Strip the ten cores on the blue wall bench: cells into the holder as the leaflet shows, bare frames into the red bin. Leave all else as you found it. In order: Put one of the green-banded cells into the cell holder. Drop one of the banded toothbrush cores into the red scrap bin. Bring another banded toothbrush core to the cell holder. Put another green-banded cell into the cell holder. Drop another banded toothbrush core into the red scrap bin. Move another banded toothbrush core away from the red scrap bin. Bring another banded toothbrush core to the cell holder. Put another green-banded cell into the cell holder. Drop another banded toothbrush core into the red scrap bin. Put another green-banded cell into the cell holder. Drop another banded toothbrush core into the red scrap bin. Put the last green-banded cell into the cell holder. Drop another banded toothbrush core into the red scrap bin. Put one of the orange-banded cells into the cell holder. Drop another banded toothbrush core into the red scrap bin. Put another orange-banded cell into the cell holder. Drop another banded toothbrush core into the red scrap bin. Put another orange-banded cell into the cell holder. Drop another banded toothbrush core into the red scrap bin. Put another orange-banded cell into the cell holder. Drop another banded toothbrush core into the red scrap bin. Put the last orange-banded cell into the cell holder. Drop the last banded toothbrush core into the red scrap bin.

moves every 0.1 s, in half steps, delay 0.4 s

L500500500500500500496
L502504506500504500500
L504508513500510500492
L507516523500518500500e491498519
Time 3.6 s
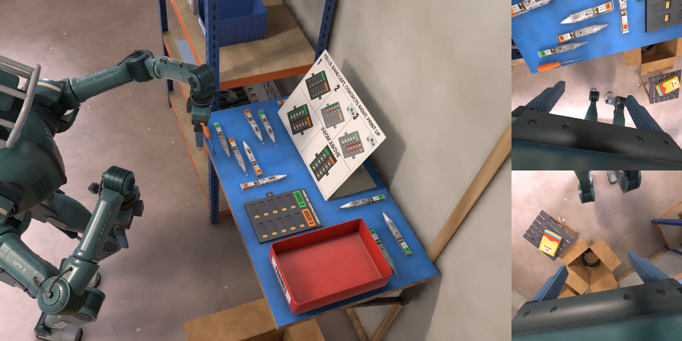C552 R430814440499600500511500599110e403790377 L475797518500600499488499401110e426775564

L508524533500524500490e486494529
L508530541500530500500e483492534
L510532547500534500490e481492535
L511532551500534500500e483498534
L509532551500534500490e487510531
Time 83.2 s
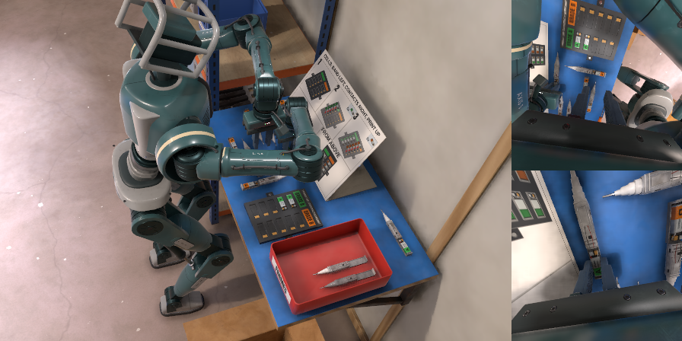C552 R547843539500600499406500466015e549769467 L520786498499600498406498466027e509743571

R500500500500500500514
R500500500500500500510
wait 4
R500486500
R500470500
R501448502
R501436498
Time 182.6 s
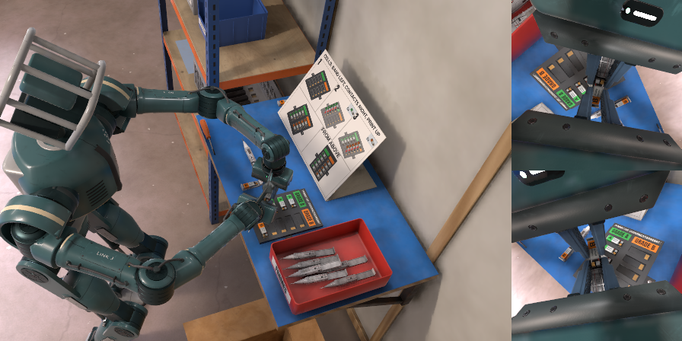C552 R527824473532565569591500458020e459776381 L529819477499600501410498543015e482781533

L500494500
L500494500
L498494501
L498494501
hold
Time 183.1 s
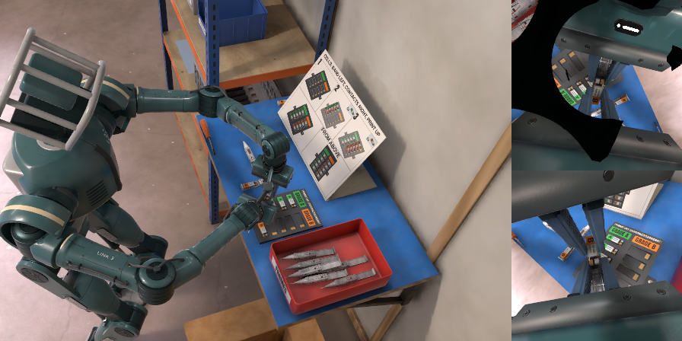C552 R527825473532565568591500458020e459776381 L529816477499600500410498543015e482780533

hold
hold
R504496484500504500500 L502498499
R508494466500510500500 L502494499
R511490448500514500500 L500490500
R517490434500518500500 L500490500500498500500
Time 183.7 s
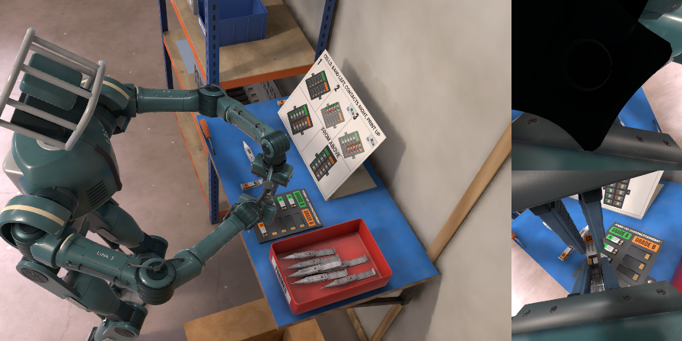C552 R527825473532565569591500458020e459776381 L528815477499600500410498543015e482779533

R533492431500522500500 L503496495500490500500
R548496433500526500500 L505506488500482500500
R557496434500528500500 L503514482500474500500
R561496433500528500500 L503518482500470500500
R560496438498528501500 L502518480499470498500
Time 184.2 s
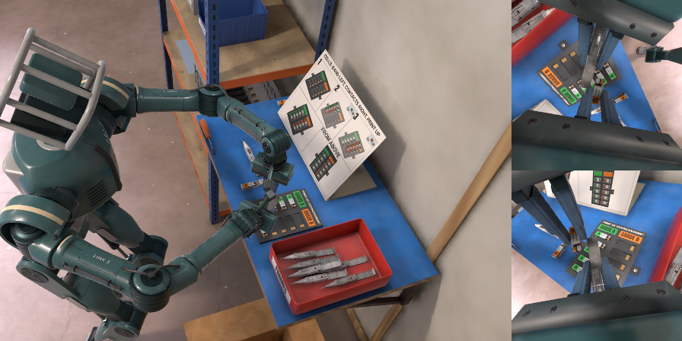C552 R531823460540565564585500447020e456772373 L529813477498600500409498542015e482778532

R562498441498528501500 L504520480499470498500
R563496441499528498500 L505520482500468500500
R563496439499528498500 L505520482500468500500
R562496437500528500500 L504522480500468500500
R560498438500528500500 L504522480500470500500
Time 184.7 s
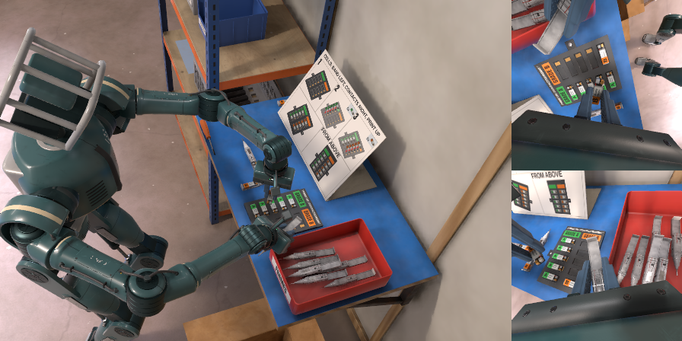C552 R546822443555566552569500428020e456770373 L529817472499600500402499518015e482781527

R562498437500528500500 L504522480500470500500
R563496439499526498500 L504520480500470500500
R562498443499526498500 L504522480500470500500
R558508449500526500500 L505526482499472498500
R536534468500522500500 L501540491499484498500e498512494
